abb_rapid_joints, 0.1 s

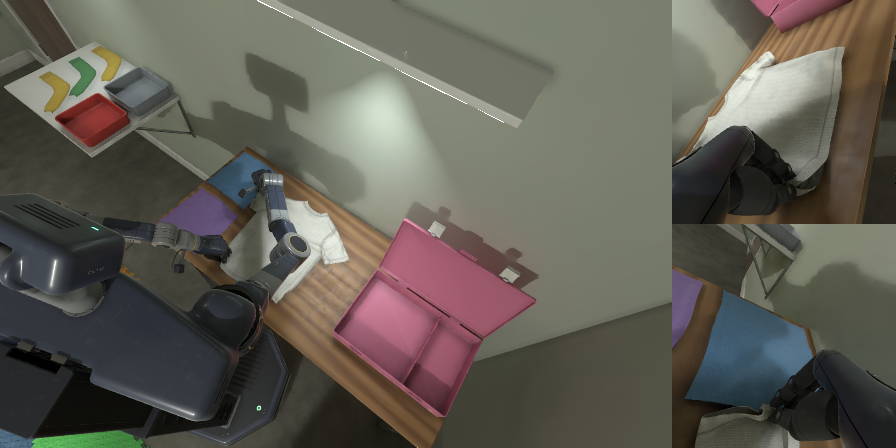R joints 0 59 -64 33 69 -37 -25, 661 42 48, 6 6 -100, 69 71 8, 0, tips 14 42 125, 22 52 126, 4 51 126, -13 47 121, -27 49 109. L joints 58 60 -128 109 36 -32 17, 341 58 33, 1 -3 -100, -49 87 -3, 0, tips 14 -42 125, 21 -53 126, 2 -54 127, -13 -47 122, -28 -49 110. Torso joints 604. Base. Camera -10 -418 1161, 48 10 -87, 29 -95 6
T_ROB_R: MoveAbsJ [-0.3,58.9,-63.9,33.1,69.0,-37.2,-25.1], vmax, fine, tool0;
T_ROB_R: g_MoveTo 0.0;
T_ROB_R: Set_thumb [14.4,41.6,124.7];
T_ROB_R: Set_index [21.7,51.7,126.1];
T_ROB_R: Set_middle [4.4,50.7,125.5];
T_ROB_R: Set_ring [-12.6,47.3,121.5];
T_ROB_R: Set_little [-27.2,48.5,109.4];
T_ROB_L: MoveAbsJ [57.7,60.3,-128.1,109.4,35.6,-32.1,16.6], vmax, fine, tool0;
T_ROB_L: g_MoveTo 0.0;
T_ROB_L: Set_thumb [13.8,-41.6,125.1];
T_ROB_L: Set_index [21.4,-53.0,126.2];
T_ROB_L: Set_middle [2.1,-53.9,126.7];
T_ROB_L: Set_ring [-12.7,-47.3,121.5];
T_ROB_L: Set_little [-28.0,-48.5,109.6];
Set_torso [604.1];
Set_base [0.0,0.0,0.0];

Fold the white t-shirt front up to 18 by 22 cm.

T_ROB_R: MoveAbsJ [-0.7,58.9,-63.4,32.5,69.6,-36.8,-26.2], vmax, fine, tool0;
T_ROB_R: Set_thumb [19.3,78.2,104.8];
T_ROB_R: Set_index [18.8,29.6,115.8];
T_ROB_R: Set_middle [4.5,40.7,120.3];
T_ROB_R: Set_ring [-12.6,48.2,121.5];
T_ROB_R: Set_little [-27.1,49.3,109.2];
T_ROB_L: MoveAbsJ [57.6,60.6,-128.0,109.3,35.9,-32.0,16.5], vmax, fine, tool0;
T_ROB_L: Set_thumb [19.6,-78.5,105.7];
T_ROB_L: Set_index [19.2,-32.1,116.3];
T_ROB_L: Set_middle [4.6,-41.0,120.4];
T_ROB_L: Set_ring [-12.6,-47.1,121.5];
T_ROB_L: Set_little [-27.9,-48.5,109.6];
